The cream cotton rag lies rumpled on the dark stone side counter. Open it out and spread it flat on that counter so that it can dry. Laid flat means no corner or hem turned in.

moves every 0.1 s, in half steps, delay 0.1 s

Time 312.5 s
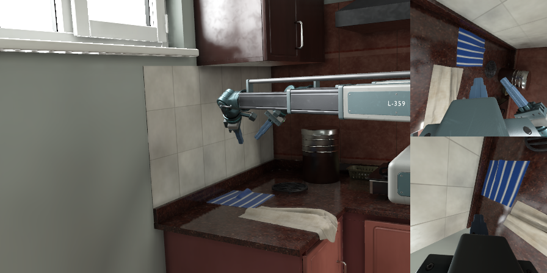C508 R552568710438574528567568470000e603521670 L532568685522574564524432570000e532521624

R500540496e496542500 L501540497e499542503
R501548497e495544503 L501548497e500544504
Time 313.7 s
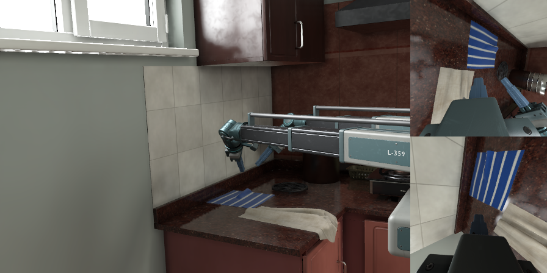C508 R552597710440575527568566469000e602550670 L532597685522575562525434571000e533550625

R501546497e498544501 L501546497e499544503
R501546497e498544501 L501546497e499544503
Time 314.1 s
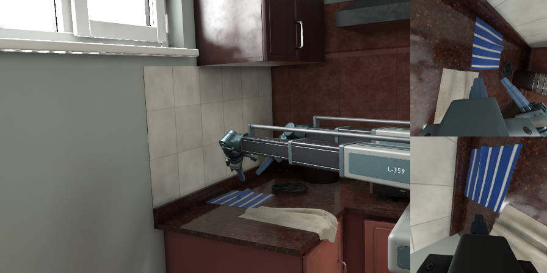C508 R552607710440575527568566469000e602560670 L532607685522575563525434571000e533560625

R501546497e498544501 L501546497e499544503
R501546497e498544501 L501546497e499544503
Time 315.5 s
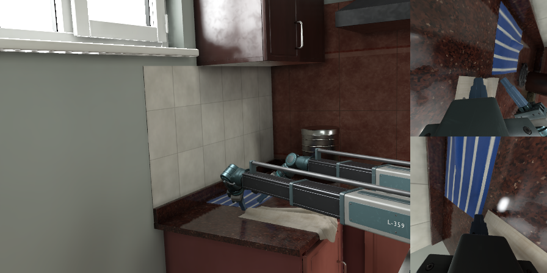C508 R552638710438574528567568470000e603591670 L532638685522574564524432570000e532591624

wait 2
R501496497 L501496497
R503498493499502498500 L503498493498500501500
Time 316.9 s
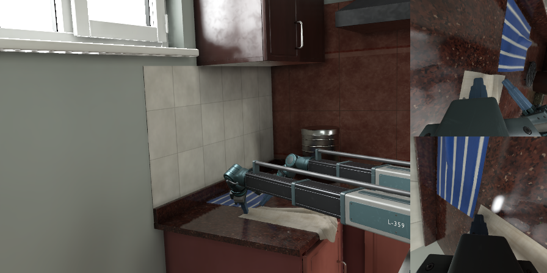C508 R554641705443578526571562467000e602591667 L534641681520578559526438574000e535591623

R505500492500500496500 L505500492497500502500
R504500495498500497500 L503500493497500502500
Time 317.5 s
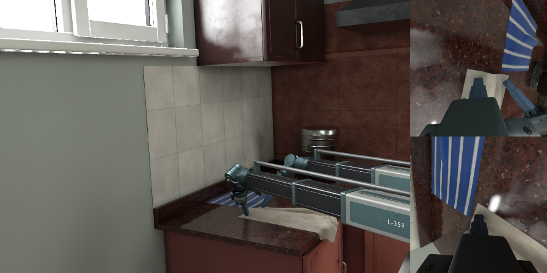C508 R555642704447581524573559466000e601591667 L535642680520581555526441577000e536591624

R501500497498500497500 L501500497497500502500
R501496497501500502500 L502496499502500499500
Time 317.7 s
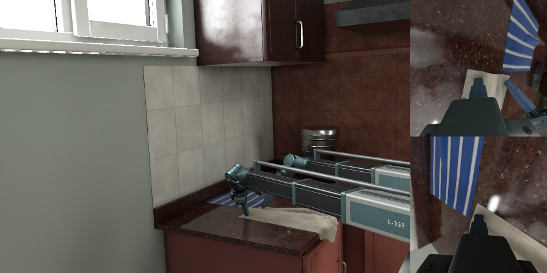C508 R555642704448582524574558466000e600591667 L535642680519582554527442577000e536591625

hold
hold
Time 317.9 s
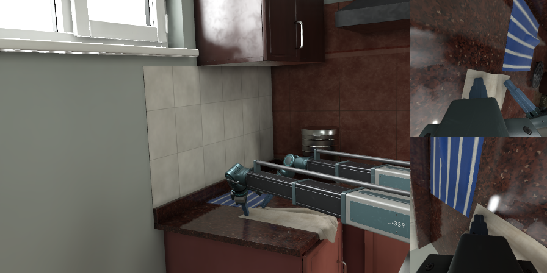C508 R555642704447581525574558466000e600591667 L535642680519581555527442577000e536591625

R499496498500500500500 L500496500500500500500
hold
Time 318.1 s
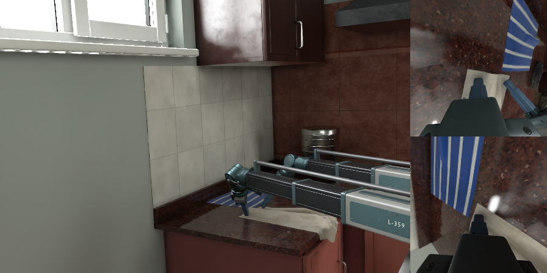C508 R555642704447581525574558466000e601591667 L535642680519581555527442577000e536591625

L501496497
hold
R501498497499500498500 L501498497
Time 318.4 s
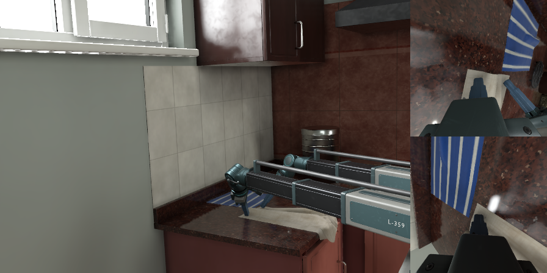C508 R555642704447581524574558466000e600591667 L535642680519581555527442577000e536591625

L499498498498500501500
hold
hold
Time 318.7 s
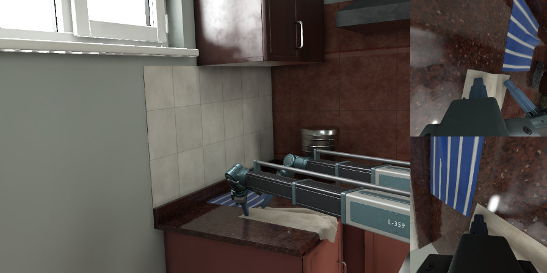C508 R555642704447581524574558466000e600591667 L535642680519582554527442577000e536591625

L500498500
hold
L495498492
R500498496499496498500 L483500473498498501500
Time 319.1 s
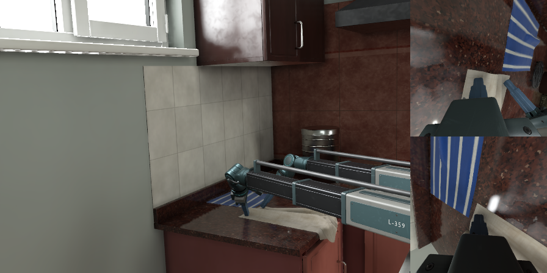C508 R555642704447582524574558466000e600591667 L535642680519582554527442577000e536591625

R498500494499494498500 L470500453498496501500
R497500492499494498500 L461500435498494501500
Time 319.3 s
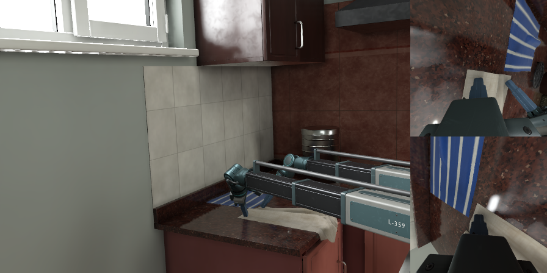C508 R555642704447582523575558467000e600591667 L533642677519582554526443578000e535591623

R498500489500494500500 L457500428498494501500
R497498488500494500500 L453500426498494501500
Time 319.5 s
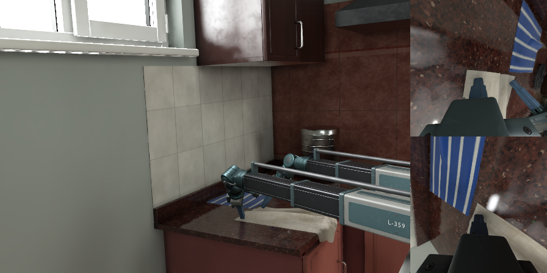C508 R555642703447582522576557468000e600591668 L528642670517582555524443578000e533591617

R495500484500494500500 L454500425498494501500
R489500476499492498500 L457500421498494501500
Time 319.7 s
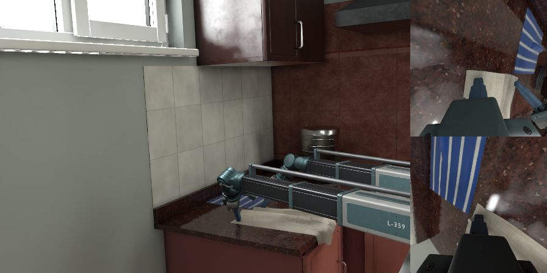C508 R554642702446582521576558470000e600591667 L524642662516582555523443579000e530591610

R480500461499492498500 L463500419498492501500
R472500444499492498500 L469500418498492501500
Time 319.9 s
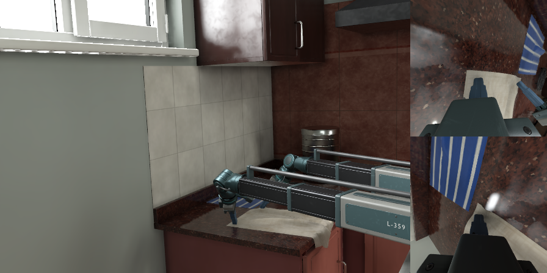C508 R553642700446582520577558472000e600591666 L519642654515582555521443579000e527591602

R459500443499490498500 L469500425498490501500
R446500461499488498500 L462500444498490501500
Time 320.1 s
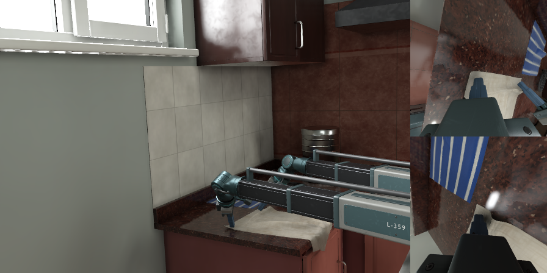C508 R550642694446582518578557475000e598591662 L517642646513582556518443580000e526591594

R436500489499488498500 L452500473498490501500
R429500519499490498500 L447500506498490501500
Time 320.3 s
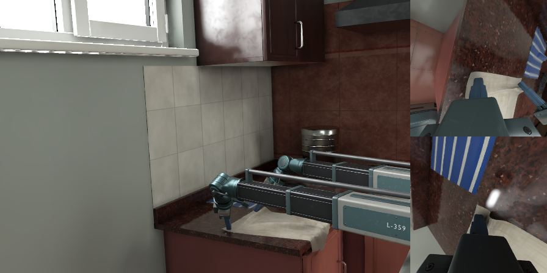C508 R544642690445582516579557478000e594591660 L512642641511582556515443581000e524591588

R425500538500490500500 L444500528498490501500
R426500547500490500500 L445500537499490498500
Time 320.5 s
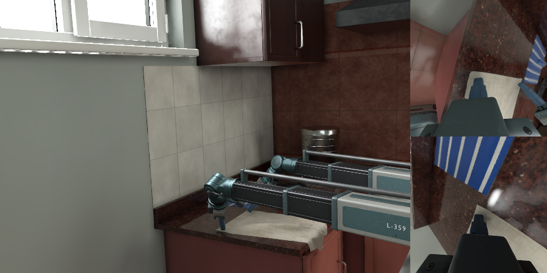C508 R537642693445582514580557481000e588591663 L507642642508582556512443581000e520591589

R426500547500490500500 L445500537500490500500
R427500546500490500500 L445500537498490501500
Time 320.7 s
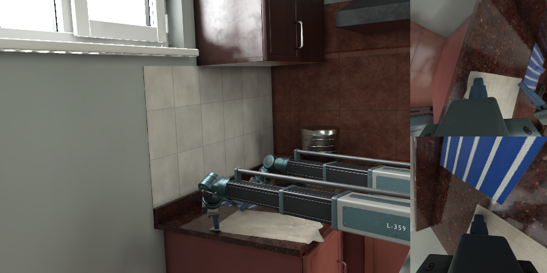C508 R529642698444582512580557483000e580591669 L501642646507582557509443582000e515591592

R432500543500492500500 L450500534498492501500
R443500536500494500500 L458500527498494501500
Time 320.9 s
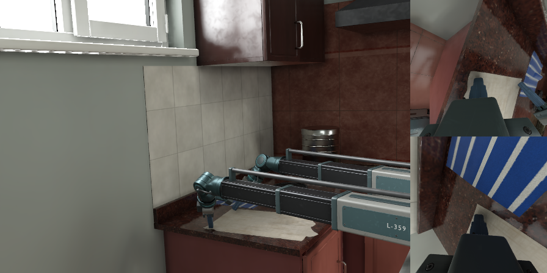C508 R522642703444582510581557486000e574591675 L495643650505582557506443582000e511591596

R461500525500496500500 L471500518498494501500
R480500513 L485500510
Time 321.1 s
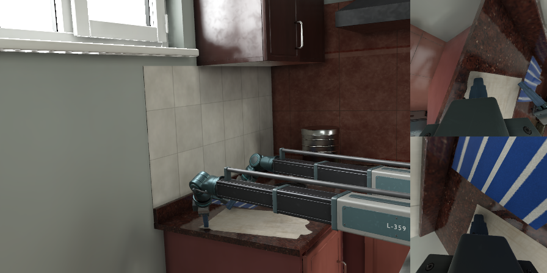C508 R516642706443582508581557488000e568591680 L491643653504582557505443582000e507591599

hold
hold
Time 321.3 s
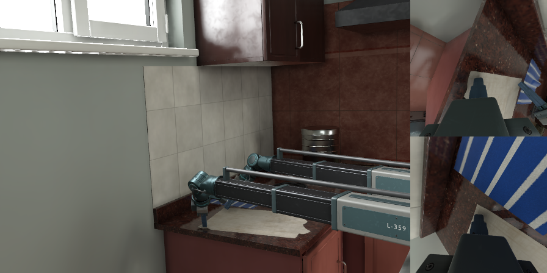C508 R515642707443582508581557488000e566591682 L490643653503582557504443582000e506591600

R499486503502498511500 L498486501510500501500
R502470503504498521511 L499472498522500500511
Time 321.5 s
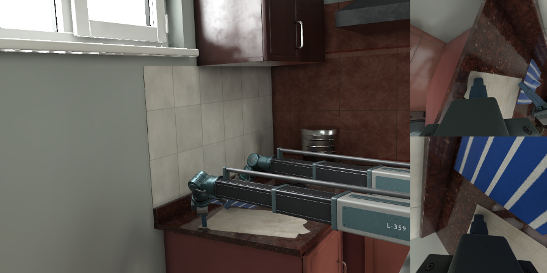C508 R515642707443582508581558488000e566591682 L490642653503582557504443582000e506591600

R523454499505500530500 L510454479529500501500
R547442496506500532531 L521442456533500500531
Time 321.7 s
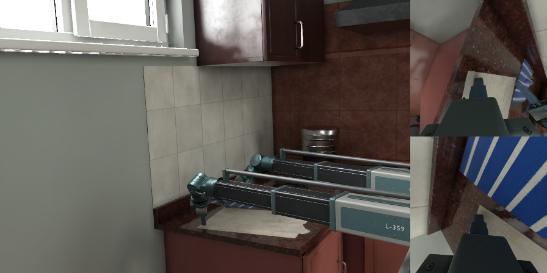C508 R515639707435576509575565490000e569591682 L490639653503576565504435576000e506591597

R571440495506500532500 L531440433534502497500
R588442496505500530533 L536442418531502497531
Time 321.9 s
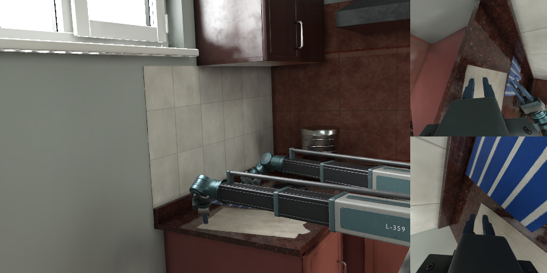C508 R522634707426567510566574491025e579591680 L493634648503567574504426567026e509591588

R595442497505500530500 L541442415529500498500
R595442497504500528525 L542442414531500500524
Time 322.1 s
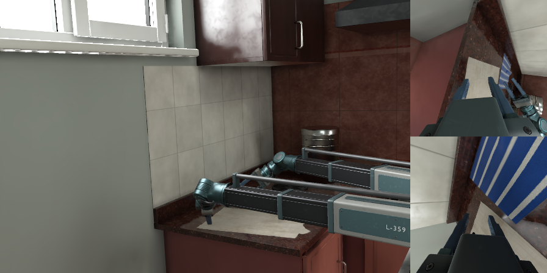C508 R532628707419558511558581492050e591591678 L497628639504558581503419558050e512591575

R594442495504500528500 L540440413529500498500
R592442496504500528516 L536442415528500499516
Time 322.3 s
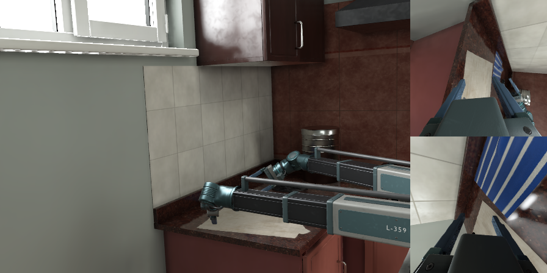C508 R542622707414549512548587494070e604591677 L501622629504549587503413549069e518591563

R576450497503500524500 L530450431523500499500
R554462496502500518500 L523462450518500498500
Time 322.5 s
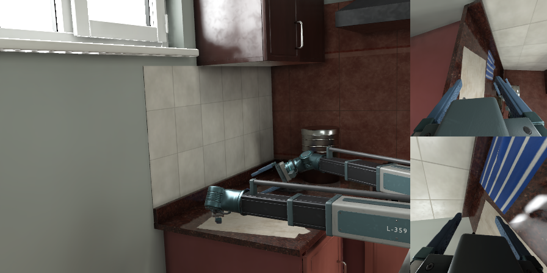C508 R552616706409540513539592495080e616591675 L505616620504540592503408540080e522591551

R529478498 L513478473
R509490499 L505492490
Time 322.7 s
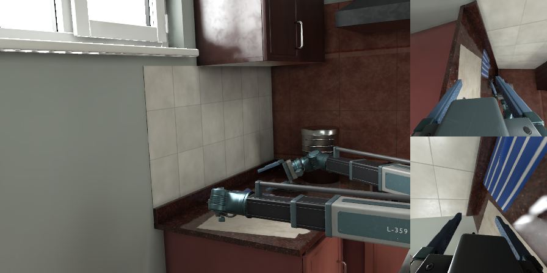C508 R557613706407535513534594495080e623591674 L507613616505535594502406535080e525591545

hold
hold
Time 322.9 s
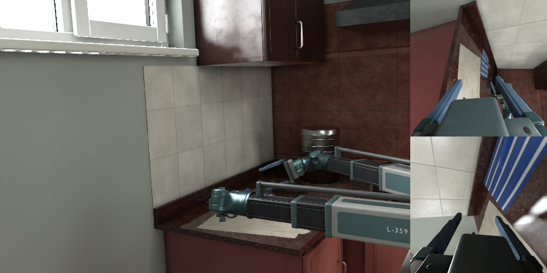C508 R557613706407534513534594495080e624591674 L508613616505534594502406534080e526591543

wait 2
L501496497
L502494496
hold
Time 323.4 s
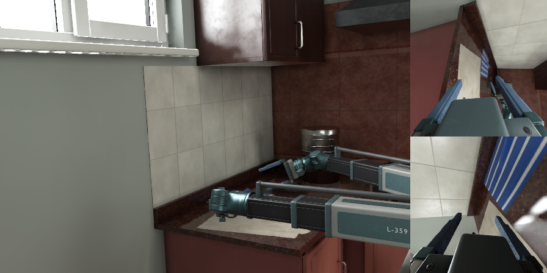C508 R557613706407534513534594495080e624591674 L508613616505535594502406534080e526591543

hold
hold
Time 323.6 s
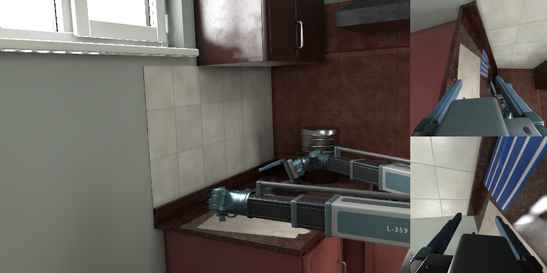C508 R557613706407535513534594495080e624591674 L508613615505535594502406535080e526591543

hold
hold
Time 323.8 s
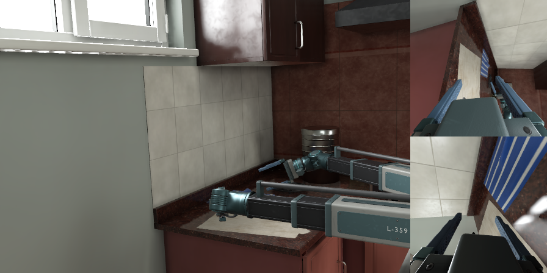C508 R557613706407535513534594495080e624591674 L508613615505535594502406535080e526591543

hold
hold
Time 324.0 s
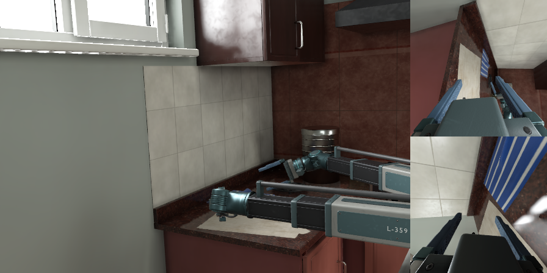C508 R557613706407535513534594495080e624591674 L508613615505535594502406535080e526591543

hold
hold
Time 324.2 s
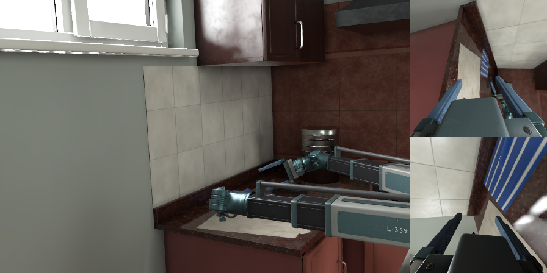C508 R557613706407535513534594495080e624591674 L508613616505535594502406535080e526591543

done
